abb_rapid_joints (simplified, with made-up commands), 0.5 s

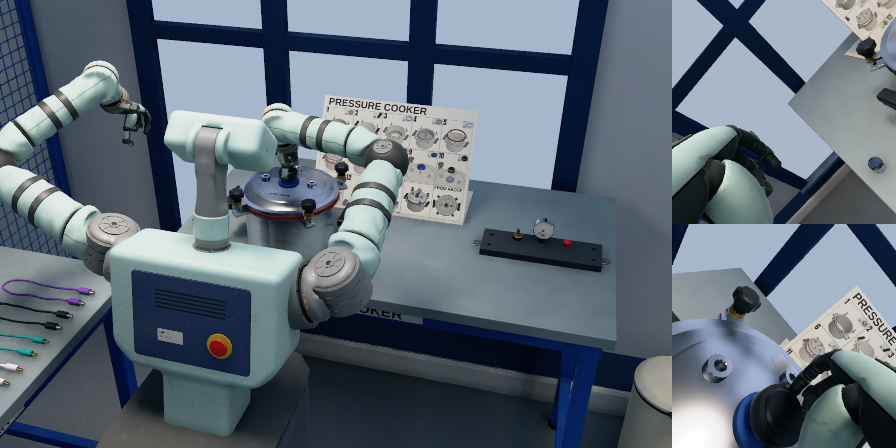R joints 119 34 -80 85 104 -95 104, 575 43 1044, -1 -1 -100, 100 6 -1, 31, tips 11 9 91, 13 70 92, 5 36 59. L joints 102 106 -59 109 127 -96 61, 474 380 1141, -1 0 -100, -100 0 1, 37, tips 13 -5 95, 13 -73 96, 6 -36 62. Torso joints 178. Base. Camera -988 -570 1924, 81 26 -52, 30 -96 -1
T_ROB_R: MoveAbsJ [119.4,34.1,-80.4,84.5,103.7,-95.0,104.2], v10, fine, tool0;
T_ROB_R: g_MoveTo 31.2;
T_ROB_R: Set_thumb [10.6,9.2,91.3];
T_ROB_R: Set_index [12.9,69.6,91.5];
T_ROB_R: Set_middle [5.4,36.5,58.9];
T_ROB_L: MoveAbsJ [101.7,106.5,-58.7,109.4,126.9,-95.8,60.8], v10, fine, tool0;
T_ROB_L: g_MoveTo 37.3;
T_ROB_L: Set_thumb [12.9,-4.8,95.3];
T_ROB_L: Set_index [13.0,-73.1,96.1];
T_ROB_L: Set_middle [5.6,-36.5,62.3];
Set_torso [178.5];
Set_base [0.0,0.0,0.0];

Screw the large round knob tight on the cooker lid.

T_ROB_R: MoveAbsJ [110.2,38.2,-69.9,86.1,100.6,-83.2,68.6], v100, fine, tool0;
T_ROB_R: g_MoveTo 24.3;
T_ROB_R: Set_thumb [13.2,15.0,90.5];
T_ROB_R: Set_index [13.5,63.5,91.0];
T_ROB_R: Set_middle [5.4,36.6,61.7];
T_ROB_L: MoveAbsJ [101.6,106.7,-58.7,109.4,127.0,-95.7,60.5], v10, fine, tool0;
T_ROB_L: Set_thumb [13.1,-4.2,95.7];
T_ROB_L: Set_index [13.0,-73.1,96.0];
T_ROB_L: Set_middle [5.7,-36.5,61.7];
